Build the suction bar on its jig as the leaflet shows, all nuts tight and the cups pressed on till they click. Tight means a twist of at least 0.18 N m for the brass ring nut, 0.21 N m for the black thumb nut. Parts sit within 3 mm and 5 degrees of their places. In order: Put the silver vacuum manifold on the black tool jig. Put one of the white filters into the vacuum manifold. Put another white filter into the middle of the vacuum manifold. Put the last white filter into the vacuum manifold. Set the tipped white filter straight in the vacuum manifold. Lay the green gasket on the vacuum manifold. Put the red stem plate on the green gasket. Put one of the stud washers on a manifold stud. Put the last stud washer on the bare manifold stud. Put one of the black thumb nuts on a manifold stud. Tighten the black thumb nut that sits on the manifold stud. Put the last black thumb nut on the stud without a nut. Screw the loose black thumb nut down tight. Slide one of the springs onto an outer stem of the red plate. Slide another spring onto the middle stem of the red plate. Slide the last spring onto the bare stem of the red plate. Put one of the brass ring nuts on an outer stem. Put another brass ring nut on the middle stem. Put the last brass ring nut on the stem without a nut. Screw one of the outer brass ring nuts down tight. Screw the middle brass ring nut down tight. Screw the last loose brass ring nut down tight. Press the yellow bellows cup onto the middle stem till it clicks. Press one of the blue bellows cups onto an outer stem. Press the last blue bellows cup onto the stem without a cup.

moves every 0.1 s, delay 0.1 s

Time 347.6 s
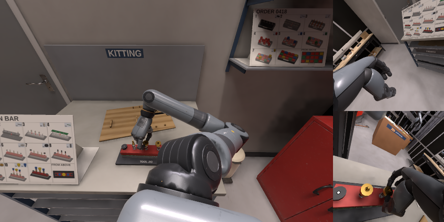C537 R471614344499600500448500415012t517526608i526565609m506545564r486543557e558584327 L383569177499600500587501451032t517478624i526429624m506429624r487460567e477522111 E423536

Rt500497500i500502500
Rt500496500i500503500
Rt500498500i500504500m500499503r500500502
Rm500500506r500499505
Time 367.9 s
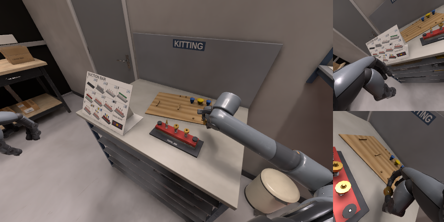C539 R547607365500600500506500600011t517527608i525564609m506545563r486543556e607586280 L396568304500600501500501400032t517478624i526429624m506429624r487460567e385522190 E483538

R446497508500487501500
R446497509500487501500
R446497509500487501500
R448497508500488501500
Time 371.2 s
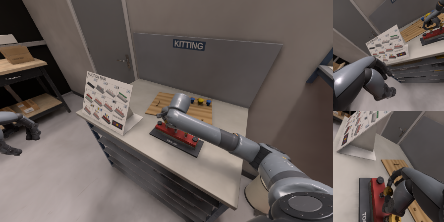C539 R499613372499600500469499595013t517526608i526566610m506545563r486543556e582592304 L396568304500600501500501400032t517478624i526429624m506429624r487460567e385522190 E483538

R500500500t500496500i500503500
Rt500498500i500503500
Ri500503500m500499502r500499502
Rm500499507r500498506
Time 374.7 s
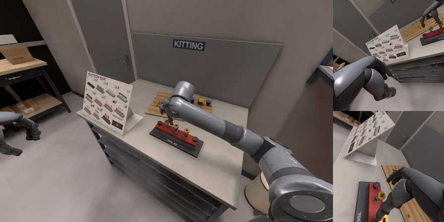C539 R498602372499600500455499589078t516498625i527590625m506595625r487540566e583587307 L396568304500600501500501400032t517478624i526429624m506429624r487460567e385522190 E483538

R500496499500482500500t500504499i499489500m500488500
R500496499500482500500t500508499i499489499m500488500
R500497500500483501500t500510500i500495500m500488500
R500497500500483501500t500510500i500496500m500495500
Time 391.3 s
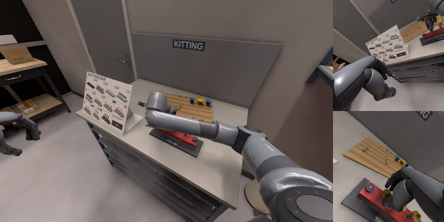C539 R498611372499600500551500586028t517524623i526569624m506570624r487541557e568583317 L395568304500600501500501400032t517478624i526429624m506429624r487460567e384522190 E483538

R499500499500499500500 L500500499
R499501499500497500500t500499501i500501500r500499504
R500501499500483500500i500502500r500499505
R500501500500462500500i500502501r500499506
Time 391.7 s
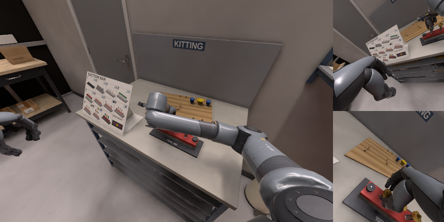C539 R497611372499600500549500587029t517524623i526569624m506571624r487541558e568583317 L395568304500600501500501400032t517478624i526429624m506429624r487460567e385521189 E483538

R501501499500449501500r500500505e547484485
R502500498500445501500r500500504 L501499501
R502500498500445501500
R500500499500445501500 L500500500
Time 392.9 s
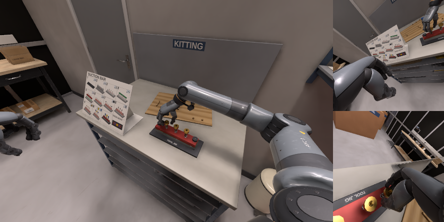C539 R498611372500600501401500488031t517523623i526571625m506571624r487540566e585567315 L396568304500600501500501400032t517478624i526429624m506429624r487460567e385522189 E483538

R500499500499444500500t500502500i500496500m500498500e447492524
R500499501499444499500t500505500i499494500m500496500
R500498501500448499500i499494499m500496500
R499498499500469499500t500504500i500496500m500501500
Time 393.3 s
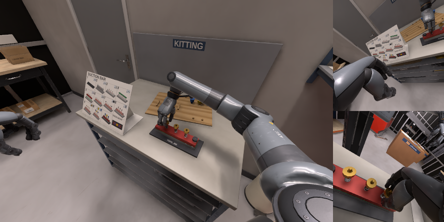C539 R499611372499600501441500419027t517525623i525568625m506569624r487540566e564565324 L396568304500600501500501400032t517478624i526429624m506429624r487460567e385522189 E483538

R500498499499495499500t500499500i500498500m500499500
R501500499500523500500t501508498i500494499m500496499r500500499e522501496
R501501499500545500500t502519494i499490497m500490497r500500497
R501500499500554500500
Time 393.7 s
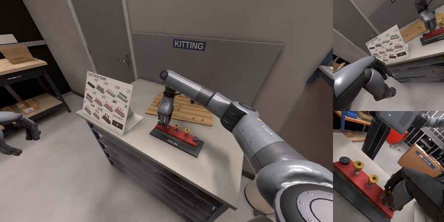C539 R498611372499600500451500413022t517527623i525564625m506567624r487540566e560564325 L396568304500600501500501400032t517478624i526429624m506429624r487460567e385522189 E483538

R500500499500556500500t502518494i499490496m500491496r500500497
R499500499500556501500t502518494i499489496m500490496r500500497e551497477
R499500500500555501500t503519494i499488496
R500500501500552501500t503522492i499488496m500489496r500500497
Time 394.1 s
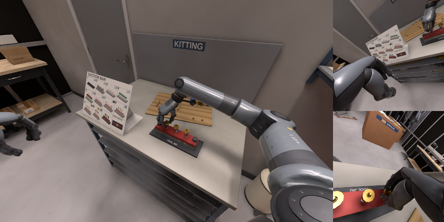C539 R498611372500600500403500476018t517530623i525563624m506566624r487540562e582566317 L396568304500600501500501400032t517478624i526429624m506429624r487460567e385522190 E483538

R500500501500548501500t503521493
R499500500500547501500t502520493m500490496r500501497e516506486
R499500501501547500500t502519494i499489497e505526489
R499500501501549500500t502517495i499490497m500492497r500501498
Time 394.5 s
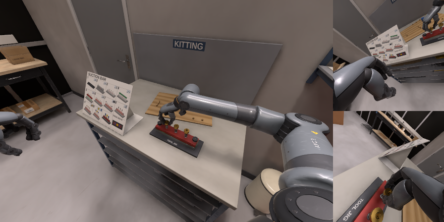C539 R498611372500600499413500548018t517530623i525563624m506566624r487540559e593565310 L396568304500600501500501400032t517478624i526429624m506429624r487460567e385522190 E483538

R500499501500553500500t502516495r500501499
R500499502500555500500t502515495i499491497m500493497r500501499
R500499502501555500500t502514495r500501499
R500499502501555500500t501509498i500495499m500496499e461513518
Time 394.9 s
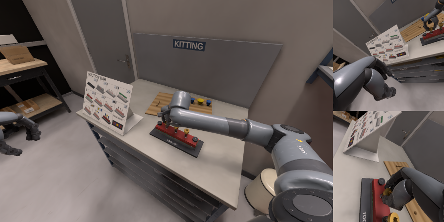C539 R498612372499600499472501596018t517530623i525563624m506566624r487542557e588575310 L396568304500600501500501400032t517478624i526429624m506429624r487460567e385522190 E483538

R501499502500555499500t500502500i500499500m500499500r500499500
R501498502500546499500t500499500i500502500m500502500r500499501
R501499501500524499500t500499500i500503500m500503500
R501500499500496499500t500499499i500503500m500503500
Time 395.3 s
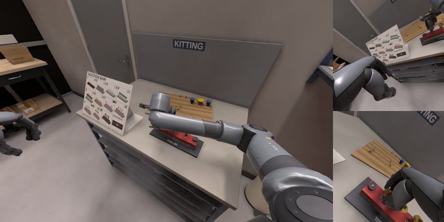C539 R498611372498600500547501588021t516527623i525564625m506566624r487542557e570581317 L396568304500600501500501400032t517478624i526429624m506429624r487460567e385522189 E483538

R501501499500469499500t500499499i500503500m500503500e529489494
R501501499500452500500t500498500i500503500
R501501498500445501500m500501500
R500500498500444501500
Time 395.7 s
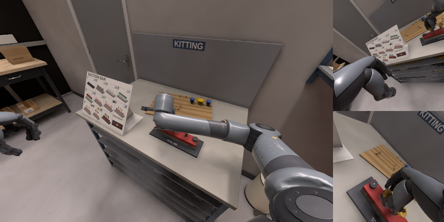C539 R497611372500600500515500599027t517525623i525568625m506570624r487541557e578578315 L396568304500600501500501400032t517478624i526429624m506429624r487460567e385522190 E483538

R499500498500444501500t500499500i500502500r500500502e532477486
R500500499500445501500i500502500r500499505 L499500500
R501499499500448501500r500499505e513476497
R501499500499451501500m500501501r500499506
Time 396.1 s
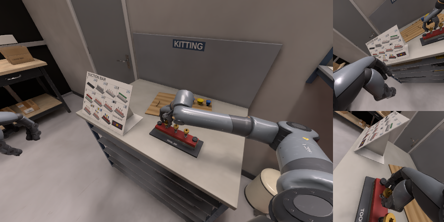C539 R497612372500600500437500578030t517524623i526570625m506570624r487541559e592570309 L395568304500600501500501400032t517478624i526429624m506429624r487460567e385522190 E483538

R501499500499452501500t500499501
R500499500500452502500r500500503
R500499500500450502500r500500502
R500498500499446501500
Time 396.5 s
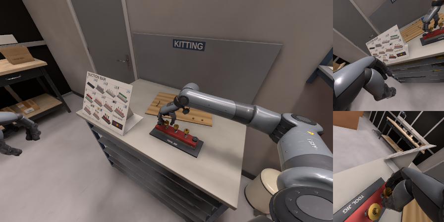C539 R498612372500600500401500517032t516522624i526571625m506571625r487540565e590565312 L395568304500600501500501400032t517478624i526429624m506429624r487460567e385522189 E483538

R500498500499444501500
R499499500499444501500t500502500i500499500m500498500e450496523
R499499500500444500500t500506500i500495500m500494500
R499498501500445500500t500506500e444488517
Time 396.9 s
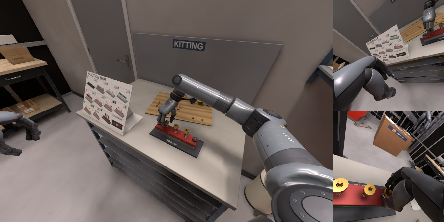C539 R499612372499600500420499440031t516523624i526571625m506571625r487540567e572566321 L395568304500600501500501400032t517478624i526429624m506429624r487460567e385522189 E483538

R499498500499462500500t500505500i500495500m500497500
R500498500500487499500t501504499i500499500m500497499
R501500499500515499500t501512496i500495498m500494497r500500497
R501501499500539500500t502515495i500494498m500492497
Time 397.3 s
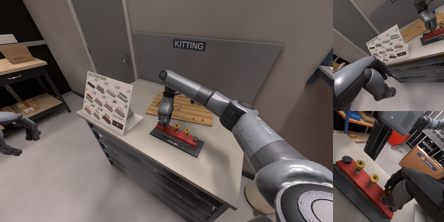C539 R499611372499600500461500408022t517528624i525566625m506567625r487540567e557563326 L396568304500600501500501400032t517478624i526429624m506429624r487460567e385522189 E483538

R501500499500551501500t502516495i500494498r500500497e552506485
R500500498500554501500t503519493i499491497m500490496r500500497
R500500498500555500500t503520493i499490497m500489496r500500497
R499500499500555501500t503522493i499488497m500487496r500500497e546490477 L500500500
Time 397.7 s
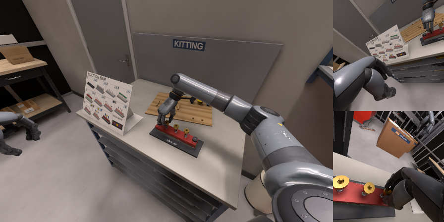C539 R498612372500600500412500452018t516531623i525565624m506566624r487540563e576565320 L395568304500600501500501400032t517478624i526429624m506429624r487460567e385522189 E483538

R499500499500552501500t503522492m500487495r500500497
R500500499500549501500t503521493i499489497m500489496
R499501500500547501500t503518494i499490497m500490496r500501497e518501486
R498500500500546501500t502516495i499491497m500491496e509522488
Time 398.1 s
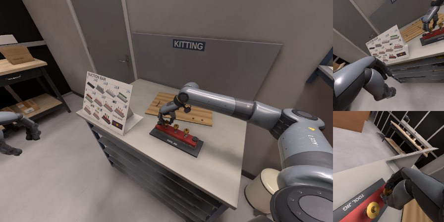C539 R498611372500600500404500528017t516531623i525565624m506565624r487540559e592561312 L395568304500600501500501400032t517478624i526429624m506429624r487460567e385522190 E483538

R499500500500547501500t502515496i499492498m500492497e499530493
R499500501501550500500t502514496i499493498r500501499
R499500501501553500500t502513496m500493497r500502499
R499499501501554500500i500494498m500493498
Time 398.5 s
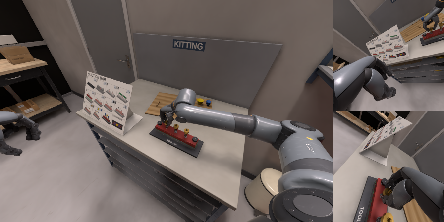C539 R498612372499600499445500584018t517530623i525565624m506565624r487541557e592571309 L395568304500600501500501400032t517478624i526429624m506429624r487460567e384522190 E483538

R499499502500554500500t501510498i500495499m500495499
R500499502500555499500t500503500i500499500m500498500r500499500
R500499502500551499500t501500500i500501500m500501500e454512516
R500499501500531499500t500500499i500502500m500502500
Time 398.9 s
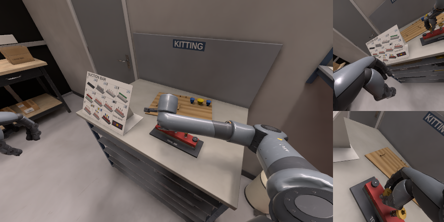C539 R498612372498600500524501597020t516528624i525564624m506565625r486543556e577580315 L395568304500600501500501400032t517478624i526429624m506429624r487460567e385522190 E483538

Rt501500499i500503500m500503499
Rt501499499i500503500m500503499
Rt501497500i500504500m500504500
Ri500502500
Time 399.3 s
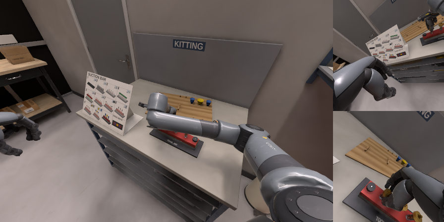C539 R498612372499600500550501587025t517526623i525567624m506568624r487542556e569581317 L395568304500600501500501400032t517478624i526429624m506429624r487460567e385522190 E483538

Rt500498500
Ri500501500r500499504
Rr500498506
R500500500500499500500r500498506
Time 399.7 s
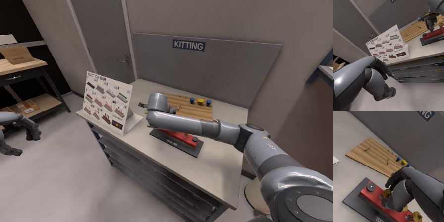C539 R498612372499600500549501587030t517523623i526570624m506571624r487541558e569581317 L395568304500600501500501400032t517478624i526429624m506429624r487460567e385522190 E483538

R500500500500497500500r500499506
R500500500500486500500
R500500499500469500500r500501503
R500500499500457500500
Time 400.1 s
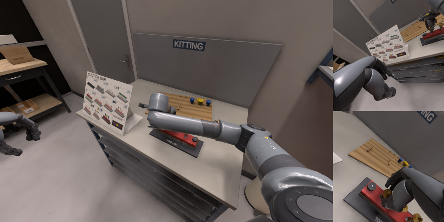C539 R497612372499600500541501591030t517523623i526570624m506571624r487540565e572580317 L395568304500600501500501400032t517478624i526429624m506429624r487460567e385522189 E483538

R501501498500453500500i500501500e539484486
R501501498500453501500r500500501
R500500499500452501500
R500500499500452501500
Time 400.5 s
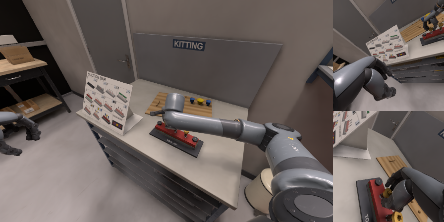C539 R497612372500600500475500597031t517523623i526571624m506571624r487540566e587574311 L395568304500600501500501400032t517478624i526429624m506429624r487460567e384522190 E483538

R501500499500453501500
R502499500499453501500t500504500i500496500m500495500
R502499501499453501500
R500498501500464502500i500496500m500495500
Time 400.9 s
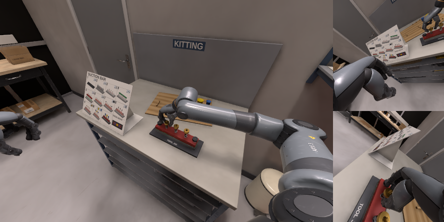C539 R498612371500600500418500557030t517524623i526571624m506570625r487540567e593567309 L395568304500600501500501400032t517478624i526429624m506429624r487460567e385522190 E483538

Rt500503500i500496500m500500499
R500500499500508500500i500496500m500501500
R500500499500531499500t501513497i500495499m500493498r500500499
R499500500499544500500t503527490i499488496m500485495r500500497
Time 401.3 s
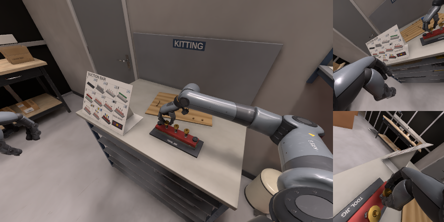C539 R498612372499600500406499534022t517527623i525566624m506567624r487540567e592566310 L395568304500600501500501400032t517478624i526429624m506429624r487460567e385522189 E483538

R499500500500548501500t505535485i499483494m500481492
R499499501501548500500t504530487i499485494m500484493r500500497
R499499501500548500500t504529489i499485495r500500497
R499499502500549500500t503525491i499487496m500486495r500500497
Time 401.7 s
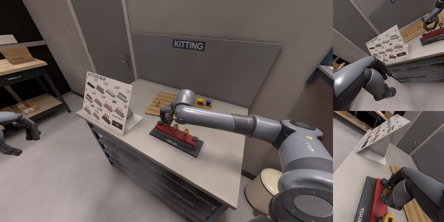C539 R498612372499600500449500586017t517530623i525564624m506564624r487540564e592570309 L395568304500600501500501400032t517478624i526429624m506429624r487460567e384522190 E483538

R499499502501549499500t503522492i499489497m500488495r500500497
R499498502501548499500t501512497i500495499m500494498r500500499e461513517
R500498502500548499500t500501500i500500499m500500499r500500502
R500498502500537499500t500501500i500501500m500501500
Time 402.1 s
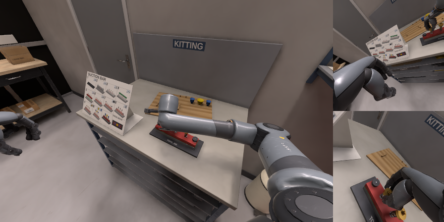C539 R497612372498600500519500598018t517529623i525564624m506564624r487540560e578577315 L395568304500600501500501400032t517478624i526429624m506429624r487460567e385522190 E483538

R500499501500518499500t501501500m500501500
R500499500t501501499i500502500m500501500
Rt501500499i500503500m500502500
Rt501496499i501506500m500505499r500500501
